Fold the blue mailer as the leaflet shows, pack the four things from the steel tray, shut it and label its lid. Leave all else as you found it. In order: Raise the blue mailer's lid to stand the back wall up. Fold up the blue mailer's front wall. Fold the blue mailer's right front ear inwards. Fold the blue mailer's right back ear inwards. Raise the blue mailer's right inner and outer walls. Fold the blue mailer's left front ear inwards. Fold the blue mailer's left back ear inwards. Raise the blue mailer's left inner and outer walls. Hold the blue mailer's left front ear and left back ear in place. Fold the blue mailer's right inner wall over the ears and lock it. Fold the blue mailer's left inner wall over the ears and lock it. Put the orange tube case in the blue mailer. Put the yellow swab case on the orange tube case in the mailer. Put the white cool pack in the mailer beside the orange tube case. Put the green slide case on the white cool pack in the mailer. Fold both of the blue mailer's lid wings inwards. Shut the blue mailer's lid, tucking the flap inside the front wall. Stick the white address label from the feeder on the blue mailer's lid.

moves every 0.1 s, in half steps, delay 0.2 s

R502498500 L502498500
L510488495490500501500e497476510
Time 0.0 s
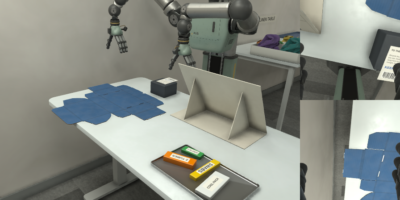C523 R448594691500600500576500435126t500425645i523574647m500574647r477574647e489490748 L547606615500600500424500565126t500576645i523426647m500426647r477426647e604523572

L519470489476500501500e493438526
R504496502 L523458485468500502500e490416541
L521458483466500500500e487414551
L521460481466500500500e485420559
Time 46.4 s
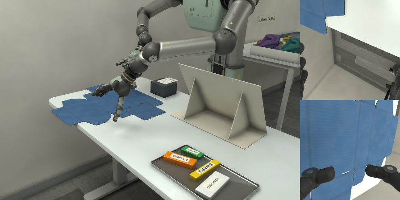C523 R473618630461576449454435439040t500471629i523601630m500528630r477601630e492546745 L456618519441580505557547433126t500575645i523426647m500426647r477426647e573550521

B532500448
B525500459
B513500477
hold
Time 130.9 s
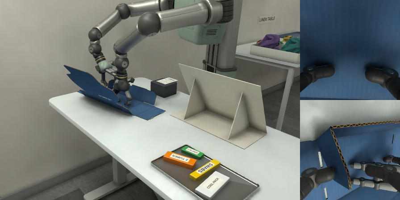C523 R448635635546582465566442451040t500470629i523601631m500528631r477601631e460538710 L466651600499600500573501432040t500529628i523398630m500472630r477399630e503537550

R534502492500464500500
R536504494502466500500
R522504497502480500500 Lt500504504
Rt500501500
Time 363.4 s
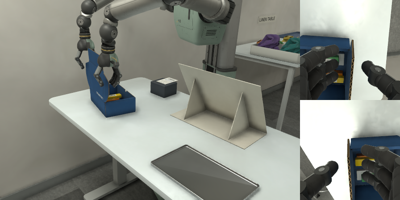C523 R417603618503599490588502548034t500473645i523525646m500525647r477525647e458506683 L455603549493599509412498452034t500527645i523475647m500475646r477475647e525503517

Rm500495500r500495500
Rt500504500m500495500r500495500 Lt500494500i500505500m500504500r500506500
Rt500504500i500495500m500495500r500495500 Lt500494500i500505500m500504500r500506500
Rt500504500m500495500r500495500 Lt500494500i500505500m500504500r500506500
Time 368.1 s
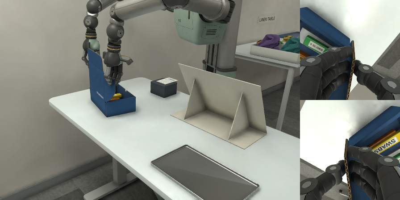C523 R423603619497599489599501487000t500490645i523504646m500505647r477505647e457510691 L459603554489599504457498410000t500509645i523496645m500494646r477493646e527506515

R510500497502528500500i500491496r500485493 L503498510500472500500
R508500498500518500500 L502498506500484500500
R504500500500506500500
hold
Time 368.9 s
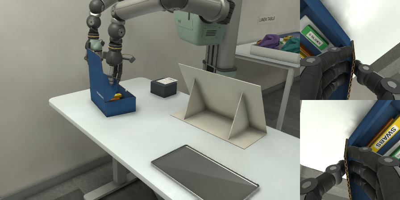C523 R425603619495599490593501464000t500490645i523504646m500505647r477505647e457510691 L460603556489599501480498402000t500509645i523496645m500494646r477493646e525508516

R515498489500530500500e499498484 L501498512500470500500
R513498489500530500500e503486482 L501498512500468500500
R514496491498530500500 L499496512500468500500e485496519
R512496491498530500500 L499496514498470500500e483486523
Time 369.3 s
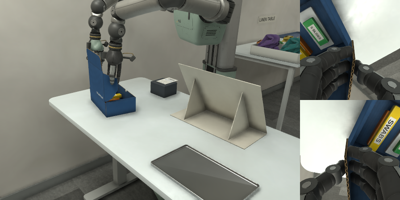C523 R428603617493599492583502444000t500489645i523504646m500504647r477504647e457510689 L460603558489599498501498400000t500509645i523496646m500494646r477493646e523507518

R510498491500530500500 L497498514498470500500
R510498491500532500500e501494478 L497498514500468500500
R507498490500530500500e503486476 L497498512500470502500
R507496490500530502500 L499498512500470502500e485492519
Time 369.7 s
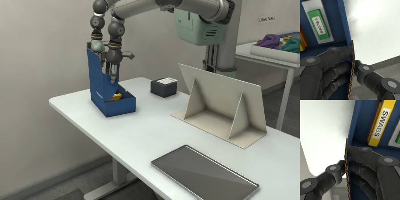C523 R429603615491599494568502427000t500489645i523504646m500504647r477504647e458510686 L459603561490599495525498403000t500509645i523495646m500494646r477494646e521506522

R508496492500530502500 L499500512500470500500e485484525
R508496492500530500500e503496478 L497498510500470500500
R506498494500528500500e505486476 L497496512500472500500
R504496496500518500500 L498498506500482500500
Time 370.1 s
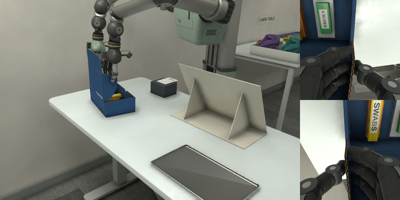C523 R431603613489599496549502413000t500489645i523504646m500504647r477504647e458508683 L458603563491599493547498412000t500509645i523495646m500494646r477494646e518504525

hold
hold
hold
hold
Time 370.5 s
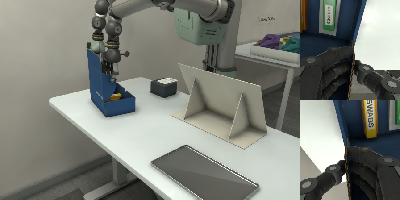C523 R431603612489599497537502407000t500489645i523504646m500504647r477505647e459506680 L457603564492599492558498419000t500509645i523496646m500494646r477493646e516504527

R510502505496500508500 L510502505494494508500
R519504509493500516500 L517506511491492517500
R523506513491502519500 L521508513491494519500
R523510513489502521500 L523510513489498521500t500479489r500517492
R525512511487500523500 L525514513487498523500
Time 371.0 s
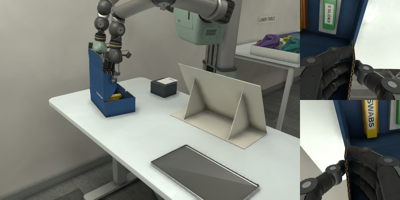C523 R433604613484599495537501407000t500489645i523504646m500504647r477505647e458506684 L459604565487598489560499420000t500509645i523496646m500494646r477493646e517504526

R525512511487500523500e500506528 L527516512487498523500
R525516511487500523500 L527516512487500523500
R525516511487500523500 L523516511487500523500
R516510507493500514500 L512510507493500514500
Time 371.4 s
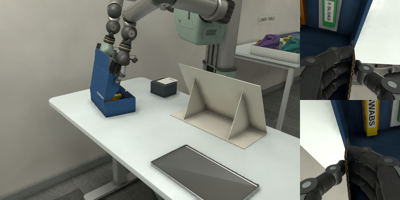C523 R437606615468594486537499407000t500489645i523504646m500504647r477505647e458507692 L463607568471594480561502421000t500509645i523496646m500494646r477493646e516506527

R508504504 L506502504
hold
hold
R508506504496500506500 L508506504496498506500
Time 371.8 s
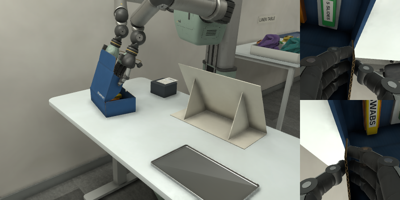C523 R440609616458589480537497407000t500489645i523504646m500504647r477505647e458510694 L466609569461589475561504421000t500509645i523496646m500494646r477494646e514507529

R514514507491500513500 L515512509493498514500e480504529
R517516509489500517500 L517514511491500517500e472496544
R515516509491502519500 L517514511491500517500e469490556
R514518507491502519500 L517516509491500519500e468490568
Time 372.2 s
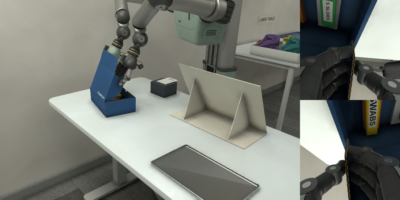C523 R441610617454586478538496407000t500489645i523504646m500504647r477504647e457511696 L467610570457586472561505421000t500509645i523496646m500494646r477494646e512507532

R514518507491500517500 L516518507491500519500i500512494m500508497r500516491e466496578
R512520507491500519500 L514520507489498519500e465502588
R510520507491500519500 L512520507491498517500e467510596
R512520505491500517500 L512520507491500517500e472518602
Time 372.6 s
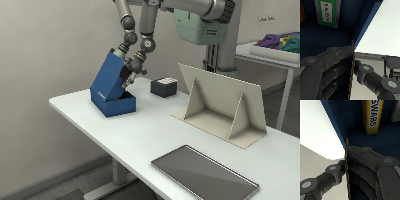C523 R444613619443577472538494408000t500489645i523504646m500504647r477504647e457516696 L470614572446577467560507420000t500510645i523496646m500494646r477494646e505505546

R510518505491500517500 L510518507491500517500e478524603
R508512504495500510500 L506512506495500510500
hold
hold
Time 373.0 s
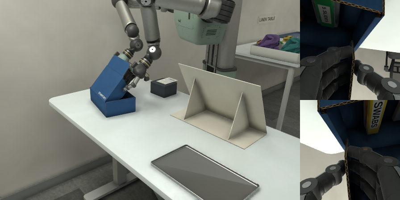C523 R446618620434567466539493408000t500489645i523504646m500504647r477504647e456522696 L472618573436567461559509420000t500510645i523495646m500494646r477494645e499508569

L504498498t500484492i500510495m500505497r500512494
L504498498t500494498i500503499m500502499r500504498
L504498496t500501500i500499500m500499500r500501500
L506496496r500499500
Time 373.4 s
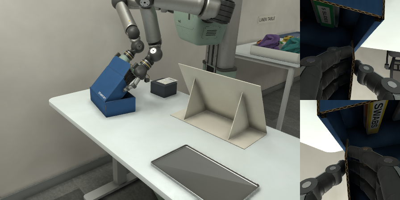C523 R446618620433566466539493408000t500489645i523504646m500504647r477504647e456523696 L472619574436566461559509420000t500510645i523495646m500494646r477494645e498509571

L510492501496502498500t500501500i500499500m500499500
L516486507492504496500t500500499i500498500m500499500r500500499
L521482513492506494500t500502499i500496500m500497500r500498499e502482528
L521480513492506494500t500505498i500491500m500493500r500493499e504474536
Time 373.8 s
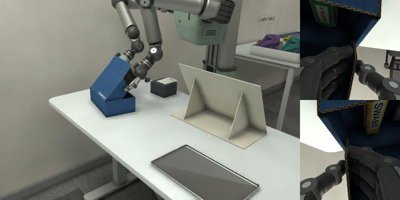C523 R446618620433566466539493408000t500489645i523504646m500504647r477504647e456523696 L473618573436566460559509419001t500512646i523495646m500493646r477492646e498509571

L523478511492504494500t500509499i500488501m500489501r500489501e506470542
L526478507492504494500t500511499i500488501m500489501r500489501
L526482497490508493500t500507500
Rr500485492 L527488484489510491500t500503500m500495500
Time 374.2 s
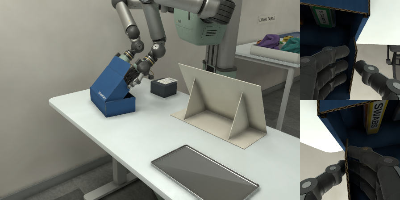C523 R446618620433566466539493408000t500489645i523504646m500504647r477504647e456523696 L477614576437566459555500416012t500517645i523487646m500488646r477487645e499504580

L528492470489512489500
L526496462491514488500t500499500
L514492461495518486500
L504486462501524484500
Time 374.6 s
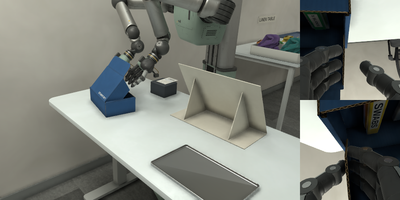C523 R446618620433566466539493408000t500489645i523504646m500504647r477504647e456523696 L483611573438567458548490413027t500524645i523480647m500480647r477479646e500501580

L498482464505526484500e550450329
L496480468507526486500
L495484482506518492500
L500492496502508498500
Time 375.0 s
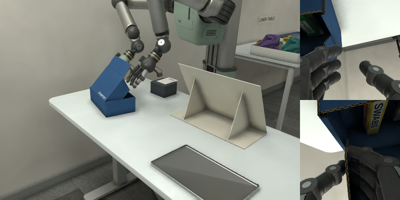C523 R446618620433566466539493408000t500489645i523504646m500504647r477504647e456523696 L484609565440574468532485406027t500523645i523479647m500479647r477479646e506493556

hold
hold
hold
hold
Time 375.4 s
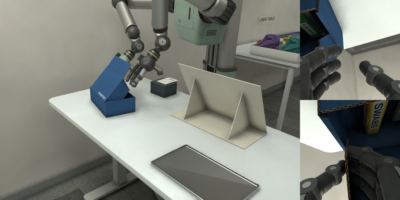C523 R446618620433566466539493408000t500489645i523504646m500504647r477504647e456523696 L483607563441576475523486404027t500523645i523479647m500479647r477479646e513489541

hold
L502500500
hold
hold
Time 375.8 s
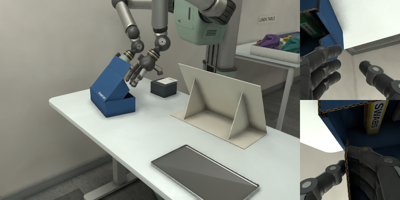C523 R446618620433566466539493408000t500490645i523504646m500504647r477505647e456523696 L483607563441576475523486404027t500523645i523479647m500479647r477479646e513489541

L499492488502512492500t500499500i500502500m500502500r500501500
L495486476505524486500t500495500i500505500m500505500r500504500
L490482472505530486500i500505500e613500369
L487482477503530484500t500495500i500505500m500505500r500504500e602516396
L477482487501530482500t500495500i500505500m500505500r500504500e574522428
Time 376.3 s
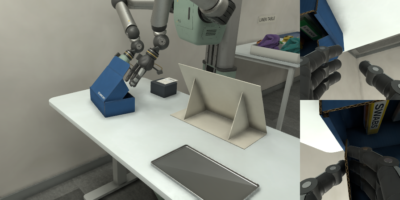C523 R446618620433566466539493408000t500490645i523504646m500504647r477505647e456523696 L483606561443580481514486402024t500522645i523481647m500480647r477480646e524488527

L472484498497530484500t500495500i500505500m500505500r500504500e542520460
L468484502495530484500t500495500i500505500m500505500r500504500e519518479
L470486502493530482500t500495500i500506500m500505500r500504500e507518490
Re500500494 L470484502493530482500t500495500i500506500m500505500r500504500e496516496
